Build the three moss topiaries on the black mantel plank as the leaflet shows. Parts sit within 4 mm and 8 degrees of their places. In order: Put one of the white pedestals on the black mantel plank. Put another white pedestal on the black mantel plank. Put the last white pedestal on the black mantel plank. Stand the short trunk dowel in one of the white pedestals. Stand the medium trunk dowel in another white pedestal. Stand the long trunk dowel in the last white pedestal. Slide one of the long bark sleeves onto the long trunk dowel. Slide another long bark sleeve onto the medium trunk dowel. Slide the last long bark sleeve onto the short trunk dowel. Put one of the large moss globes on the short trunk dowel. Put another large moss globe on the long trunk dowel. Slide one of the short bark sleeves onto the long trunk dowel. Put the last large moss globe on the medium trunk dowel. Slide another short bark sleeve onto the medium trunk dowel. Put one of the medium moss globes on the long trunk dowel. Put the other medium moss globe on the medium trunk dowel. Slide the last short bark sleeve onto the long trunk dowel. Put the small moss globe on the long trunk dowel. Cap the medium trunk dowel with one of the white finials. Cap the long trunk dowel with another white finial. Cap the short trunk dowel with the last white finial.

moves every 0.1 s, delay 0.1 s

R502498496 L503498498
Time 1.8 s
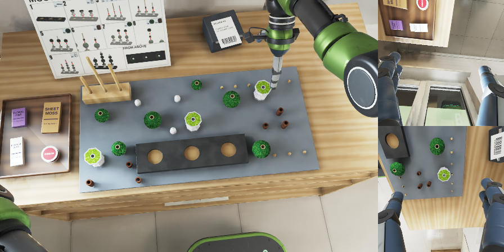C571 R554703368500600500489500599126t500425646i512574647m488574647e579617308 L350679288500600500511500401126t500575645i512426647m488426647e421617259

R502501496 L503501498
R502508496e500510500 L503508498e500506501
R502517496e500517500 L503517497e500516501
R502523496e500524500 L503523498e500521501
R502525496e500529499 L503526498e500523501
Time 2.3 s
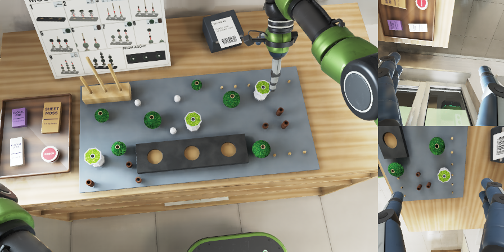C571 R554708368500600500489500599126t500425646i512574647m488574647e579620308 L350683288500600500511500401126t500575645i512426647m488426647e421620259

R502522496e500526499 L503522498e500521501
R502514496e500518500 L503514498e500513501
hold
hold
hold
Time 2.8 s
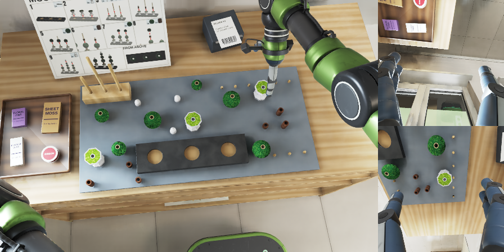C571 R554716368500600500489501599126t500425646i512574647m488574647e579630308 L350691288500600500511500401126t500575645i512426647m488426647e421629259

hold
R502499496
L503499498
R501500498501499501500t500507500i500493500m500493500 L504501500501501500500t500492500i500508500m500508500
R499501500503496503500t500512500i500488500m500488500 L507504504502505499500t500488500i500512500m500512500
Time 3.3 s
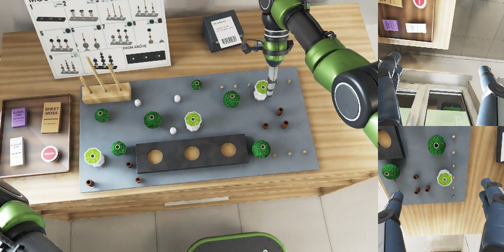C571 R554716368500600500489500599126t500425646i512574647m488574647e579630308 L350691288501600500511500401126t500575645i512426647m488426647e421629259

R497504503505492505500i500489500m500489500e500510496 L511509510503509498500t500488500i500512500m500512500
R494506505507488506500t500511499i500490499m500490499e499515494 L515513516505513498500t500489500i500511500m500511500
R493508506508485507500t500511500i500489500m500489500e499519492 L518516519506515498500t500489500i500511500m500511500
R492508506508483507500t500508500i500494500m500494500e500519492 L520518519506516497500t500495500i500501500m500501500
R493507506508483507500t500508501i500494501m500494501 L519518517506517497500t500493501i500505501m500505501
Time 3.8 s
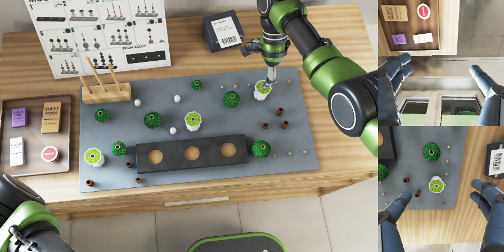C571 R551719371491599508473490596096t500443646i512556647m488556647e579635306 L355697295504600506494506400095t500557646i512444647m488444647e425636260

R494506506508483507500t500502500i500498500m500498500 L520518516506517497500t500499500i500502500m500502500
R494505505508483506500t500506500i500495500m500495500 L520517515505517498500t500497499
R495506504508482506500t500517499i500487500m500487500 L520516515505517498500t500498499i500503499m500503499
R494505504507482505500t500501500i500499500m500499500 L520515514505517498500t500499500i500500499m500500499
R495505503507482505500i500501500m500501500 L522516514505518498500t500486500i500511500m500511500
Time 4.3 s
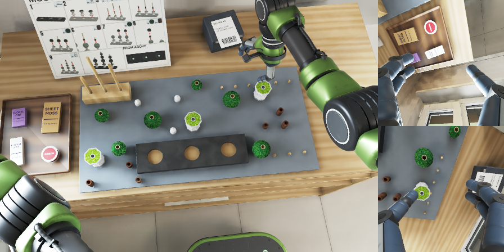C571 R547722375478596515450476583074t500456646i512547647m488547647e579644302 L363706303511599512468515406088t500553645i512448647m488448647e432647260

R495504503507482504500 L522516513504518498500t500499500i500502500m500502500
R496505501507482504500 L522515512504518498500
R496504500507482503500 L523513511504517499500
R497504499506482503500 L523513509504517499500i500498500m500498500
R498503499506481502500 L523513508504517499500
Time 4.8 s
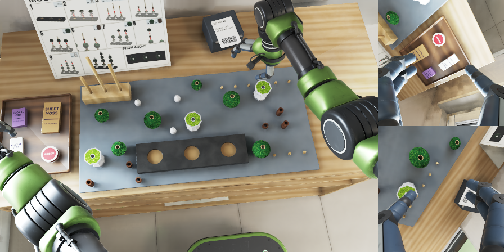C571 R544725377466593516429464560084t500449646i512550647m488550647e580650298 L374714310518597514442522422084t500551645i512450647m488450647e441658259

R498503498506481501500 L523512507503518499500
R499503497506481501500 L523512507503518500500
R499503497506481501500 L523511506503518500500
R500503497506481500500 L524511505503518501500
R501503496506481499500 L524511504503518501500
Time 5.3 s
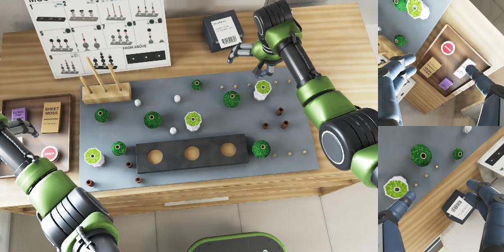C571 R543727377461591514416458535084t500449646i512550647m488550647e580655295 L383719313522597513424526440084t500551645i512450647m488450647e447665257

R501503495505481499500 L524511503503518501500
R502502495505481498500 L523510502502518501500
R503502495505481498500 L523509500502518501500
R504502495505481497500 L524509499502517502500
R505503494505481497500 L524508499502518502500
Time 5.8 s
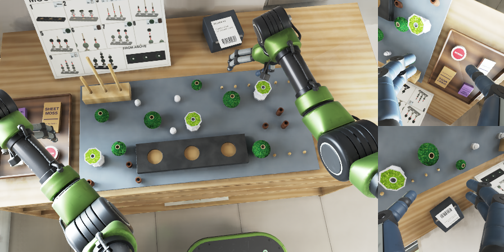C571 R543728375460591509409459505084t500449646i512550647m488550647e581660291 L393724314524597509410526465084t500551645i512450647m488450647e455673253

R506503494504481496500 L524508499502518502500
R506502495504484497500 L519506499502515502500
R504500497502491498500 L512504499
hold
hold
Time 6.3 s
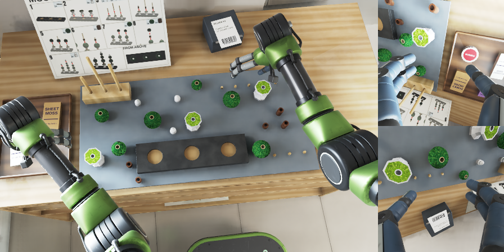C571 R545729373462593504409464481084t500449646i512550647m488550647e582664287 L401727314523597507404523486084t500551645i512450647m488450647e463679249

L501499499500500500500
hold
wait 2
R502499497 L502498498
L502498498
R502499498 L502498498
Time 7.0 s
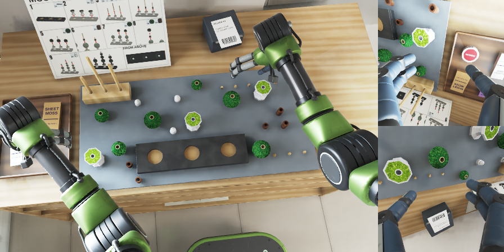C571 R545729373462593504409464481084t500449646i512550647m488550647e582664287 L402727314523597507404524486084t500551645i512450647m488450647e463680249

hold
hold
R503499499500497499500 L504499499500503501500
R505500498500494497500 L506500499499506502500
R508502498500491496500 L509502499499509503500
R509503498500489495500 L511502500499511503500
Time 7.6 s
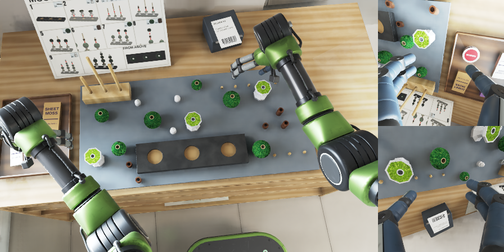C571 R546730373464593503409465478084t500449646i512550647m488550647e582665287 L403727314522597506403523490084t500551645i512450647m488450647e464680248

R510503498500488494500 L514504499500512503500
R510503498501488494500 L515504498500513504500
R510503498501487493500 L514504498500513504500
R510503498501487493500 L514504498500513504500
R510502498501487494500 L513504498500513504500
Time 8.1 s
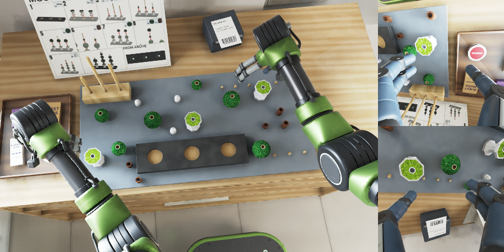C571 R550731373472596497412473462084t500449646i512550647m488550647e582665287 L408729314517598501402517508084t500551645i512450647m488450647e470684245

R510503498501487494500 L514505498500512504500
R510503498502487494500 L514505498500512504500
R509503498502487494500 L514505498501513504500
R509503497502487494500 L514504498501513504500
R509504497503487494500 L514504498501513504500
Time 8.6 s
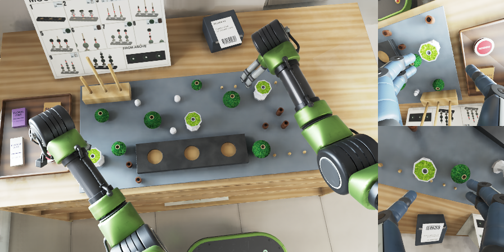C571 R554733372483598495419483443084t500449646i512550647m488550647e582666285 L413732313511599498404511527084t500551645i512450647m488450647e475687240

R510504497503487494500 L514504498501513504500
R510503497503487494500 L514504498501513504500
R510504497503487494500 L514504498502513503500
R509504497504487495500 L514504497502512503500
R509503497503489496500 L513504497502511503500
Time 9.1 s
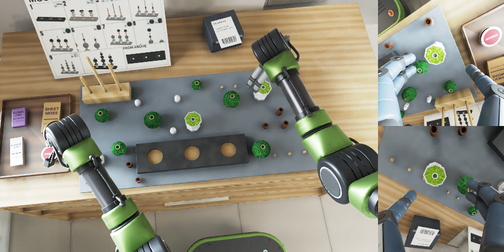C571 R558735372494600496432493427084t500449646i512550647m488550647e583671281 L419734313504600498412505547084t500551645i512450647m488450647e481690235

R508502497503490496500 L511504498501510503500
R507501498503493497500 L509502499501507502500
R505502498502495498500 L506501499501505501500
R503500499501497499500
R502500499 L502500499
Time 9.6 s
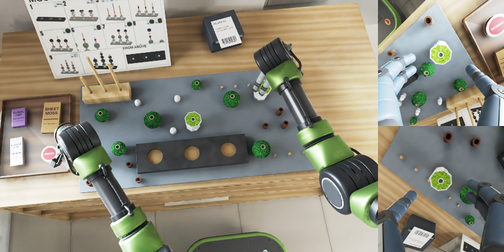C571 R561737371500600500443500418084t500449646i512550647m488550647e585675276 L424736312500600499419501559084t500551645i512450647m488450647e485692230

hold
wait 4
L500499500
hold
hold
hold
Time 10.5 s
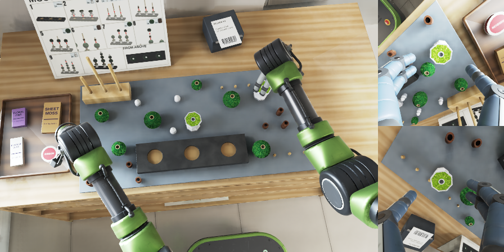C571 R562737371500600500444500417084t500449646i512550647m488550647e585675276 L424737313500600500420501560084t500551645i512450647m488450647e485692230

R501503499 L501503499
R501508499 L501508499500501501500
R500514498 L500515499
R500518498 L500520499
R500521498 L500522499
R500521499 L501523499
